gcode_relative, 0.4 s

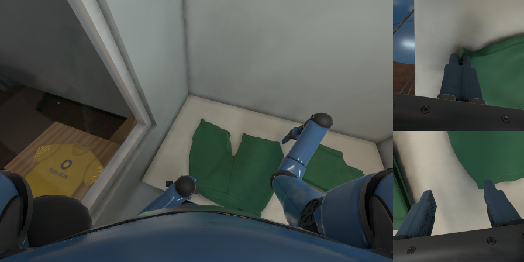R 478 -535 97, 6 -2 -100, 34 94 0, 66. L 253 28 26, 16 -6 -99, 93 -33 17, 3. Base. Head 0 57. Camera 100 0 811, 54 0 -84, 0 -100 0

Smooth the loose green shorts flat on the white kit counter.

T1 G91 G1 X17.8 Y17.8 Z-12.1 A0.0 B-0.5 C0.0 S66.1
T2 G91 G1 X0.0 Y0.0 Z0.0 A0.0 B0.0 C0.0 S1.9
